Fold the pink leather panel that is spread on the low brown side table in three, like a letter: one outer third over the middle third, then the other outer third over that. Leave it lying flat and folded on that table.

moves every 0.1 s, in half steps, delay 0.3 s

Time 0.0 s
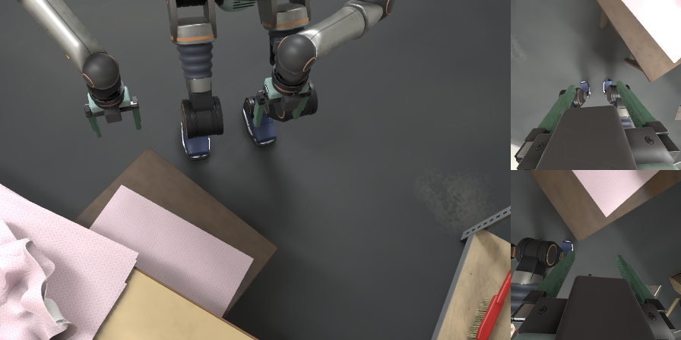C566 R449763381500600500404500472080e405669427 L538736380499600500404499472080e585694432

hold
R509492477498504500500 L518492506
R523480438496512499500 L545480513
R533470413494516500500 L561472520
R534468409494518500500 L565470521e563492511
R534468409494518500500 L567468520e577480503
R535470411494518500500 L567470518e582472500
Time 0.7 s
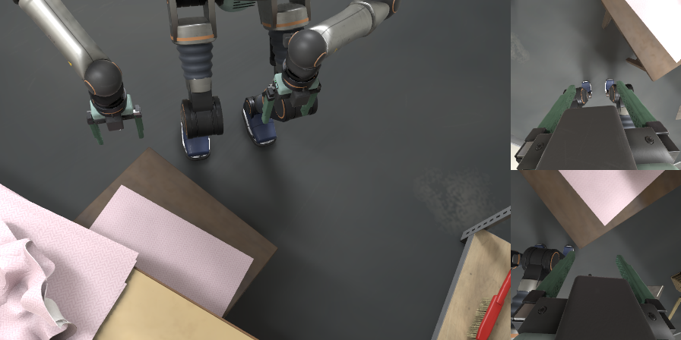C566 R452760373500600497402500478080e407671425 L544733382499600499404499472080e588694433

R535470411494516500500 L547478515e560476501
R534468409492516500500 L520490507
R534468407492518500500
R533470411494518501500
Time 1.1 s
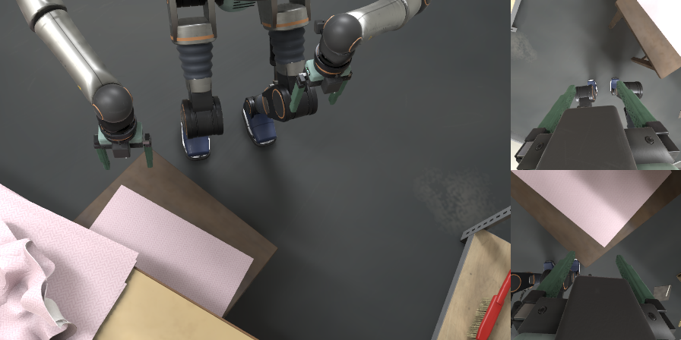C566 R459753353500600493400500491080e416679415 L558727386499600499404499472080e604691435

R535468411494516501500
R536466408492516500500
R534468409492518500500
R533470411492518500500
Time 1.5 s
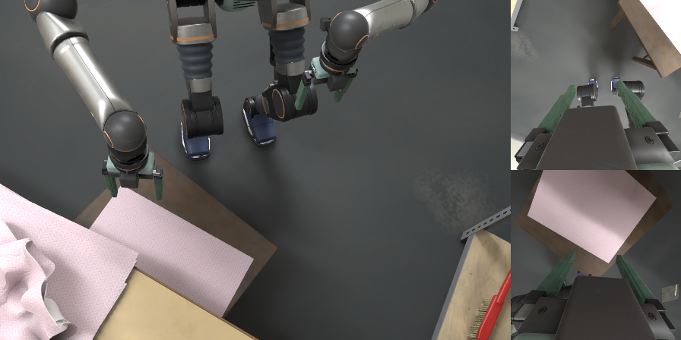C566 R466746333499599489400499504080e428683403 L559726386499600499404499472080e607689435

R524476434494512500500
R510488473
R501498496
hold
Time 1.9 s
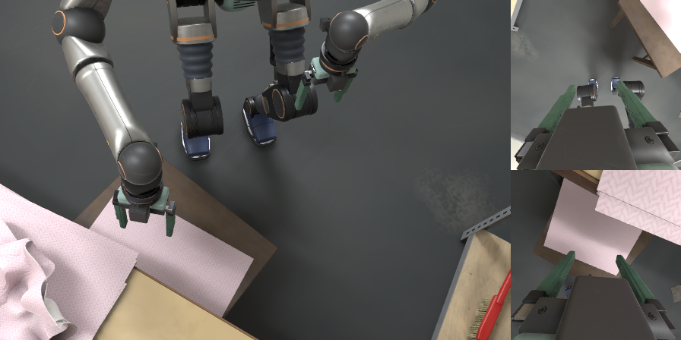C566 R474739314497599484401500517080e443681389 L559726386499600499404499472080e607689435

hold
R500500500
hold
R500506500e498504499 L500506500e502506500
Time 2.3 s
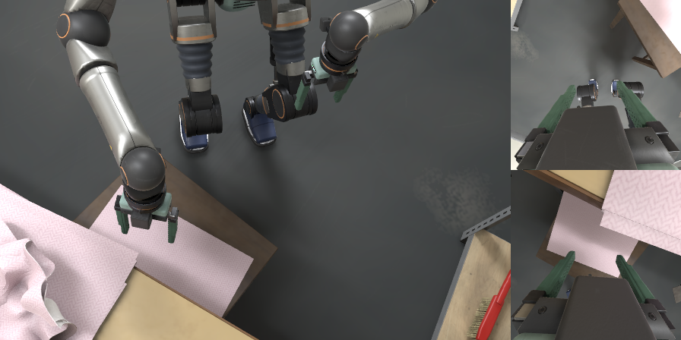C566 R474738312497599483402500518080e445680387 L559726386499600499404499472080e607689435

R500516500e498514500 L500516500e502516500
R498528500e498528500 L502526500e500526500
R500536500e500536500 L502536500e500536500
R500544500e500542500 L500546500e500542502
R500552498e502544501 L500552500e501544504
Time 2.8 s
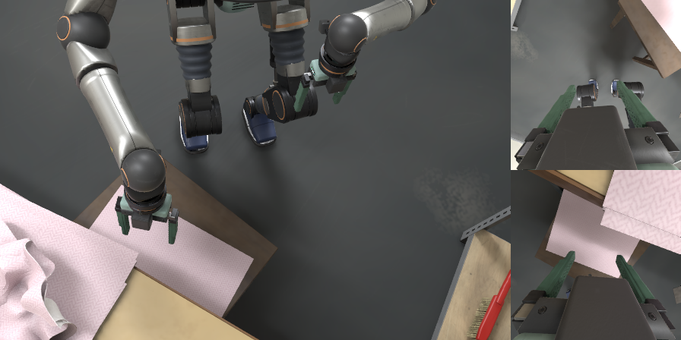C566 R474741312497599483402500518080e445681387 L559729386499600499404499472080e607691435

R500550500e502544501 L500550500e500544502
R500544500e500544500 L500544500e500544500
R500544500e500544500 L500544500e500544500
R500544500e500544500 L500544500e500544500
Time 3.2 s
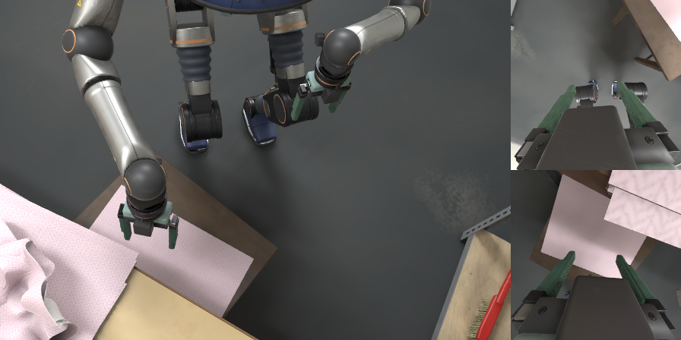C566 R474751312497599483402500518080e445690387 L559739386499600499404499472080e608699435

R500544500e500544500 L500544500e500542500
R500542500e500542500 L500540500e500542500
R500540500e500540500 L500538500e500540500
R500538500e500540500 L500538500e500540500
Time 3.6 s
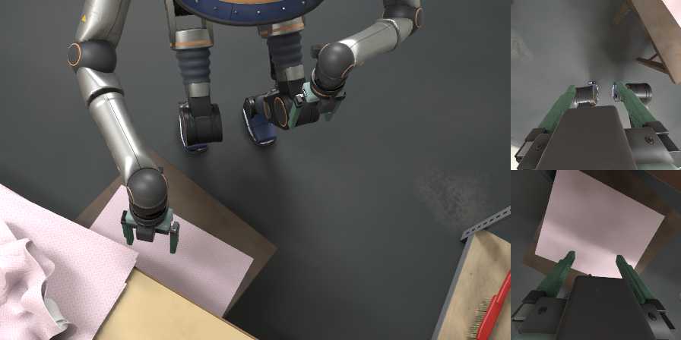C566 R474761312497599483402500518080e445699387 L559749386499600499404499472080e608709436

R500540500e500542500 L500542500e500542500
R502542500e500542500 L500542500e500542500
R502542500e500542500 L500542500e500542500
R500540500e500540500 L500540500e500540500
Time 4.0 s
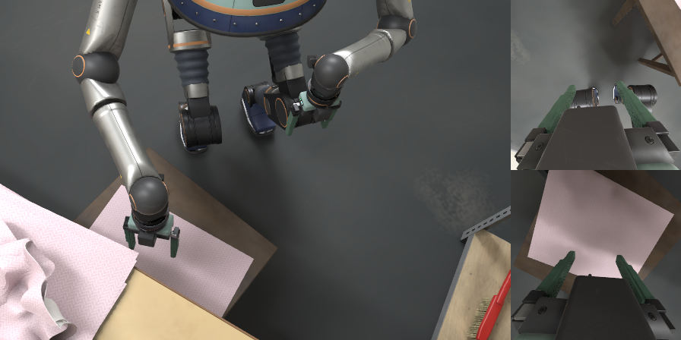C566 R474770312497599483402500518080e445708387 L559757386499600499404499472080e608718436

R500538500e498540500 L500538500e500540500
R500540500e498542500 L500540500e500540498
R500540500e500542500 L500540500e500542498
R500544500e500544500 L500544500e500542500
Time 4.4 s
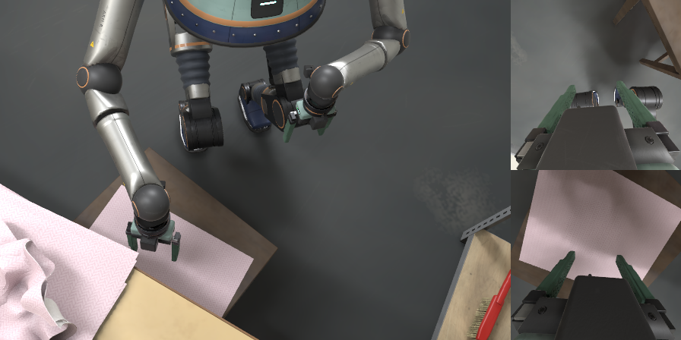C566 R474779312497599483402500518080e445717387 L559766386499600499404499472080e608727436

R500542500e500544500 L500542500e500544500
R500532500e498540499 L500532500e499540496
R500524500e496532499 L500524500e499534496
R500512500e498516500 L500512500e500516498
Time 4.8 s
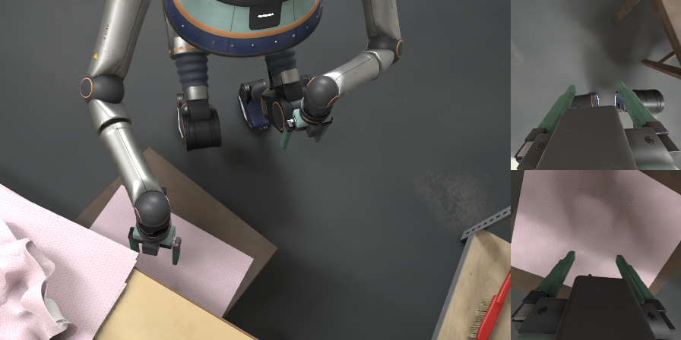C566 R474788312497599483402500518080e445727387 L559776386499600499404499472080e608736435

hold
hold
hold
hold
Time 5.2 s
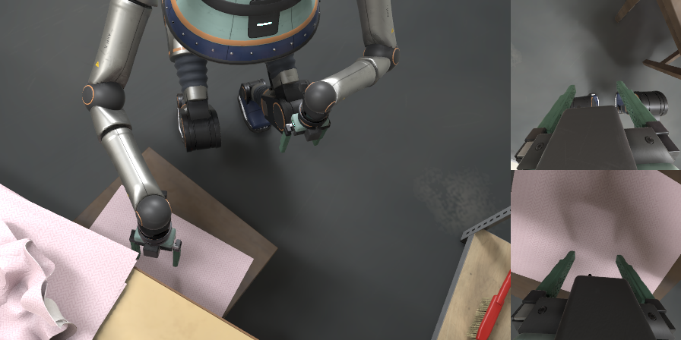C566 R474792312497599483402500518080e445733387 L559780386499600499404499472080e608743435

hold
R485500475500502500500
R472502454
R480500464
R493500489
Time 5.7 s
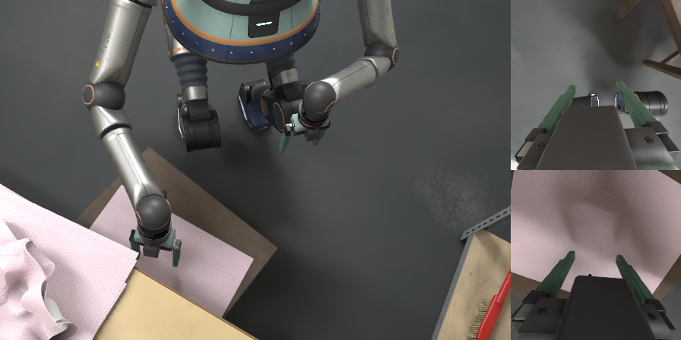C566 R474792312497599483402500518080e445733387 L559780386499600499404499472080e608743435

R500500498498500500500
hold
hold
R498504500
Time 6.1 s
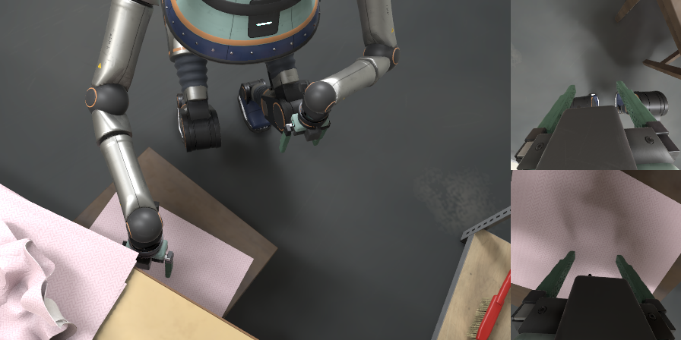C566 R470792306497599483402500518080e448730383 L559780386499600499404499472080e608743435

R498510500
R500512500
R502512500
R500510500
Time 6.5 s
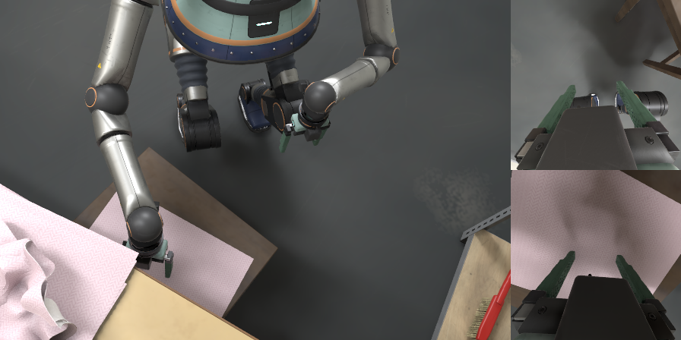C566 R470793306497598483402500519080e447731383 L559780386499600499404499472080e608743435

R500508500
R500506500
R500506500
R500508500
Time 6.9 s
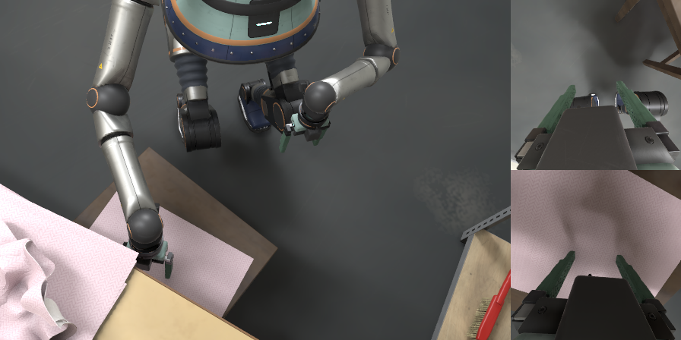C566 R470795306497598483402500519080e448731383 L559780386499600499404499472080e608743435

R502508500
R502506500
R500506500
R500508500
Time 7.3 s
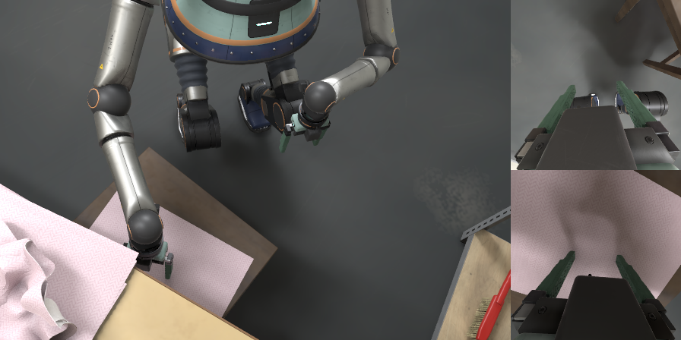C566 R470797306497598483402500519080e448731383 L559780386499600499404499472080e608743435

R500508500
R500506500
R500506500
R500508500
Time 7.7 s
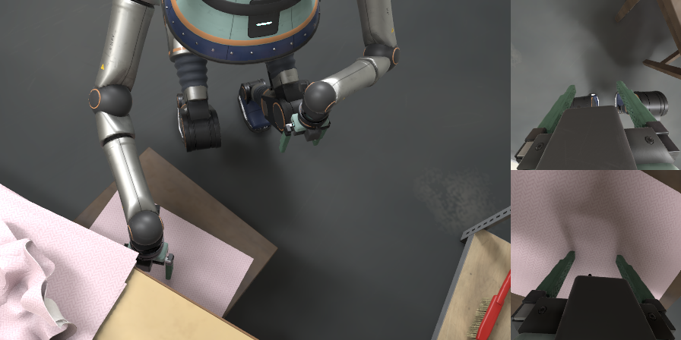C566 R470798306497598483402500519080e449732383 L559780386499600499404499472080e608743435

R500508500
R500506500
R498508500
R500500500
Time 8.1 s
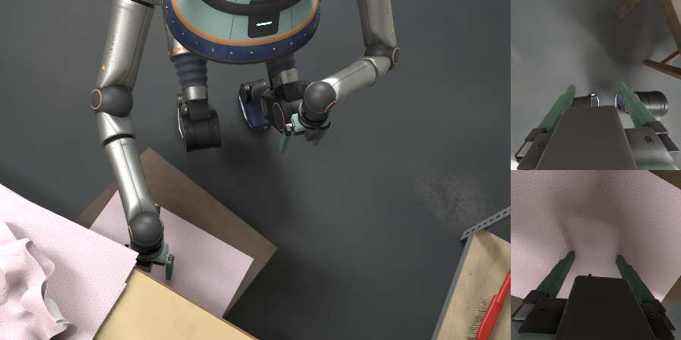C566 R470800306497598483402500519080e450732383 L559780386499600499404499472080e608743435

hold
hold
hold
hold
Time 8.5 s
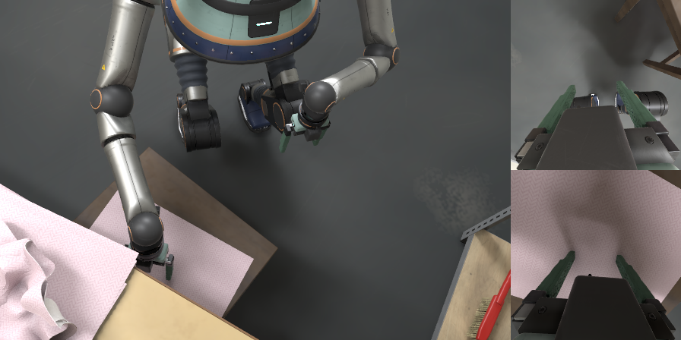C566 R470800306497598483402500519080e450732383 L559780386499600499404499472080e608743435

hold
R500506500
R498512500
hold
R499512502
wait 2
R505512519500490502500
R509512537500482502500
R513512550502478501500
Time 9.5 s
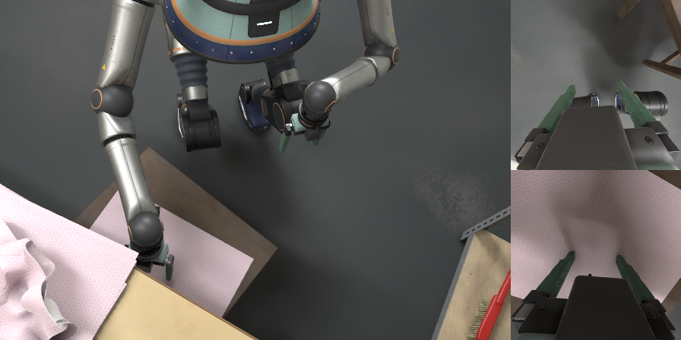C566 R470800306497598482402501518080e450732383 L559780386499600499404499472080e608743435

R513512552502476501500
R513512550504476501500
R513512550504476501500
R513512550502476501500
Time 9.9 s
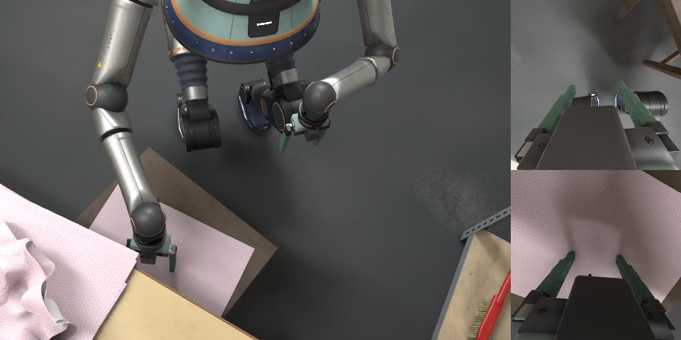C566 R472800311499598481400501508080e445735388 L559780386499600499404499472080e608743435

R513512552502476501500
R513512552504476501500
R512512548504478501500
R508512533
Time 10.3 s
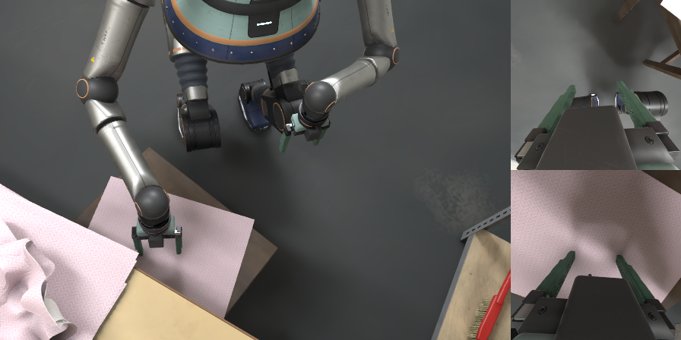C566 R475800320502598481400500491080e439737394 L559780386499600499404499472080e608743435

hold
hold
hold
R500512508502498501500
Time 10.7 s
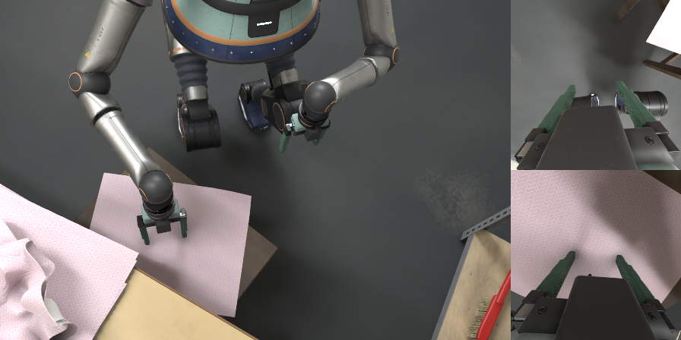C566 R478800328505598482403500477080e435738398 L559780386499600499404499472080e608743435

hold
R502500508
R506480507504502501500
R518464499502506501490
R540464494502510501470
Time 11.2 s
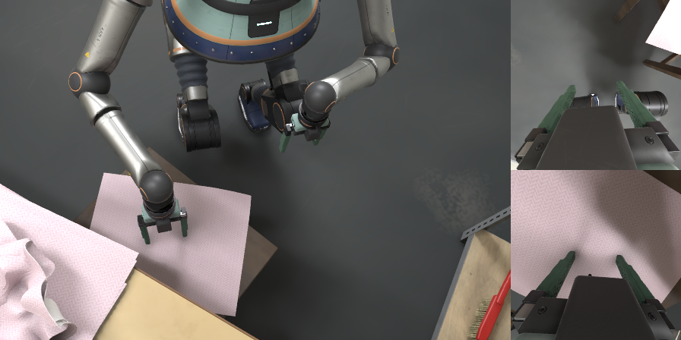C566 R478800328505598482403500477080e435738398 L559780386499600499404499472080e608743435

R561478495505514503500
R576486491505518505500
R584492491505518505500
R584498491505520503500
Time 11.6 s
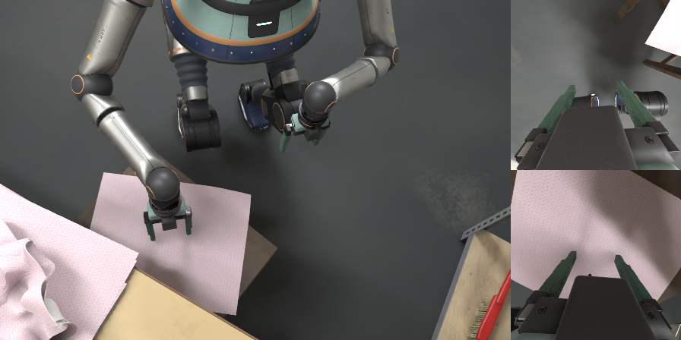C566 R483794328503599484402500481070e438737395 L559780386499600499404499472080e608743435

R579502492505520503500
R579506492505518503500
R577508493505518503500
R577510493503518503500
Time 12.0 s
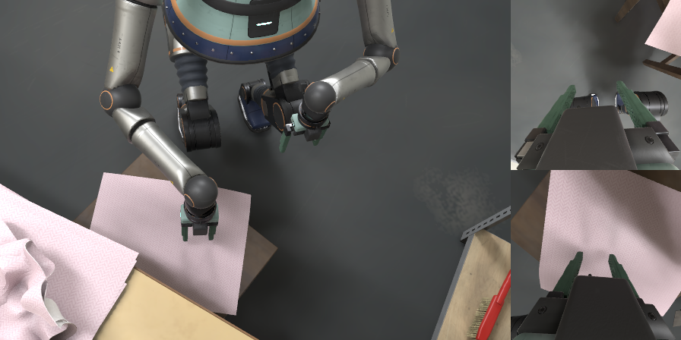C566 R500792326499599488400498495050e455738388 L559780386499600499404499472080e608743435

R559506495503512503500
R528502497
R506500499500502500500
hold
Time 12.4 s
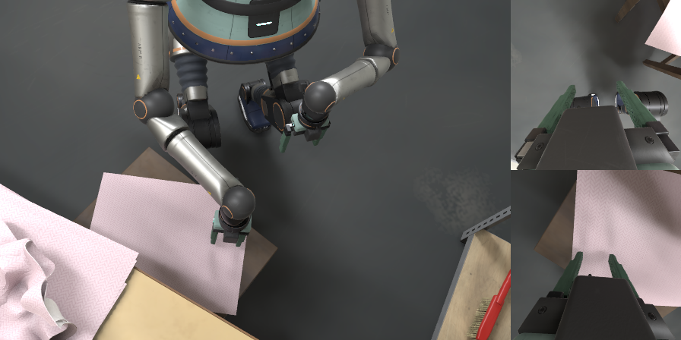C566 R517794324495600493400495509050e474734383 L559780386500600499404499472080e608743435

hold
R500502500
R504506499
R506510500
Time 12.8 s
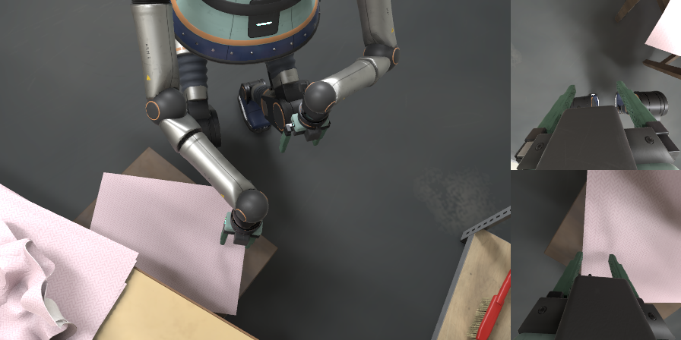C566 R521794324494600494401494511050e478733382 L559780386499600499404499472080e608743435

R508508500
R508508500
R509508502
R509508502
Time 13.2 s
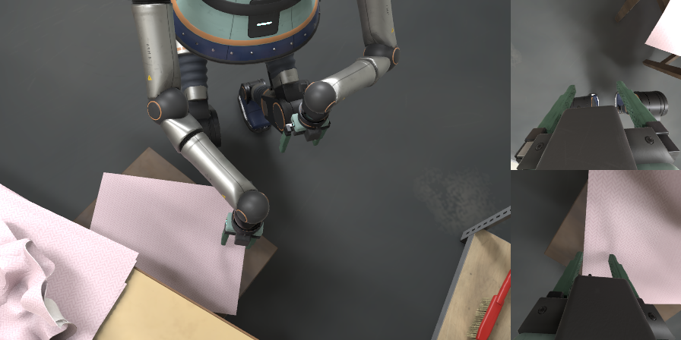C566 R521796324494600494401494511050e479733382 L559780386499600499404499472080e608743435

R506508500
R504508499
R502506500
R500506500
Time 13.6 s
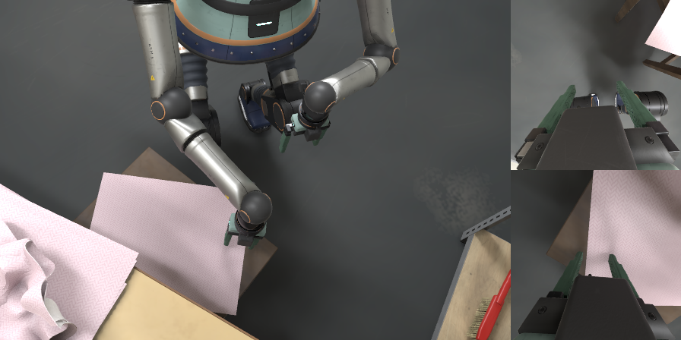C566 R523798324494600494401495511050e481732383 L559780386499600499404499472080e608743435

R500508500
R500508500
R500506500
R500506500
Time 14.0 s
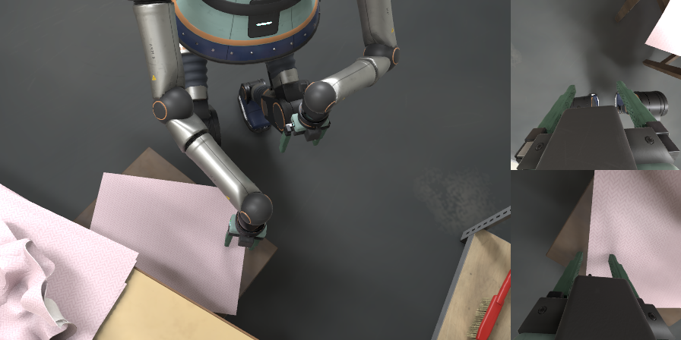C566 R524799324494600494401495511050e482732383 L559780386499600499404499472080e608743435

R500508500
R500500500
hold
hold
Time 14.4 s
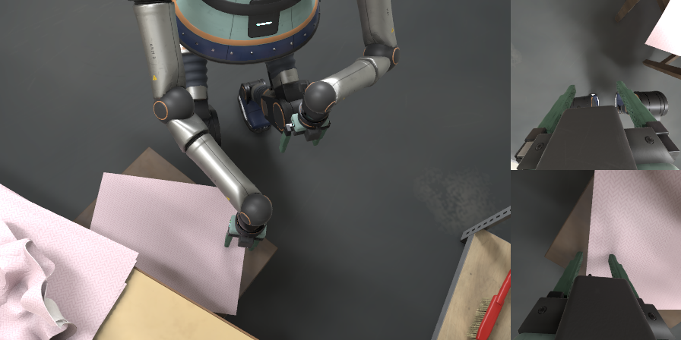C566 R524800324494600494401495511049e482732383 L559780386499600499404499472080e608743435

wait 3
R500506500
R500510500
hold
R498510500
hold
hold
R492510502
R486510502499500502487
hold
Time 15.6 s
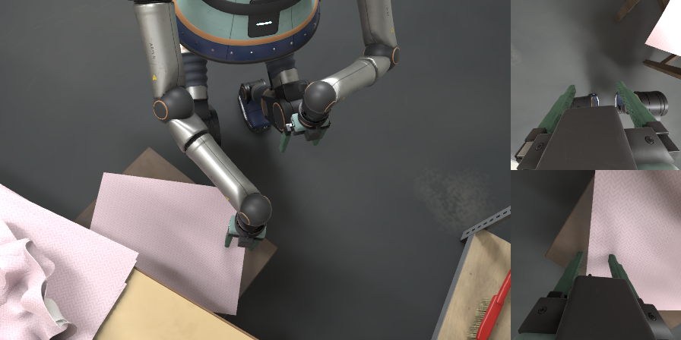C566 R524800324495600494401495511049e482732383 L559780386499600499404499472080e608743435

R486510502501502504500
hold
R486510503500500502495
R486508503500500492500
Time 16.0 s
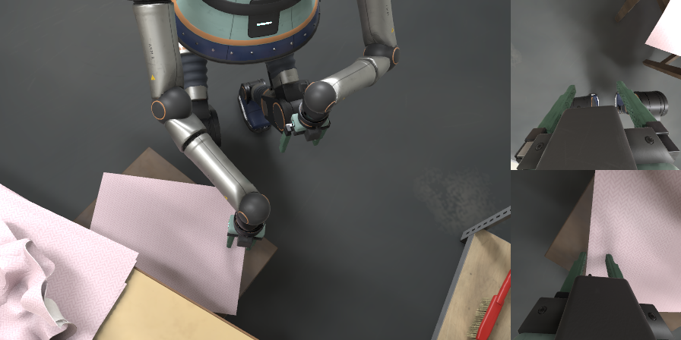C566 R523800324495600493401496510037e481733383 L559780386499600499404499472080e608743435

R486506503499502482496
R490506502500500475500
R490506502499500473496
R488506503499500473500
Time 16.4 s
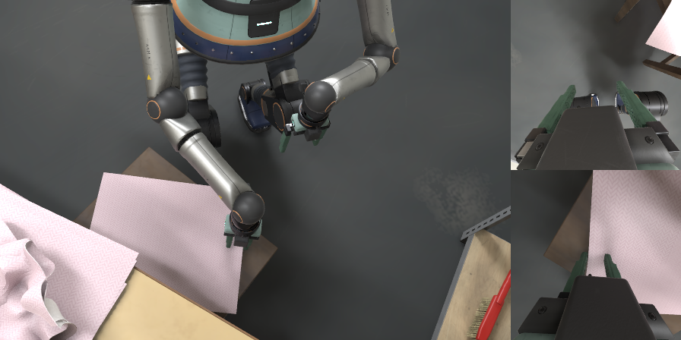C566 R522800324501600492401501511029e478734384 L559780386499600499404499472080e608743435

R490506502499500471494
R491506504499500471500
R489506505499500473493
R486508503499500473500
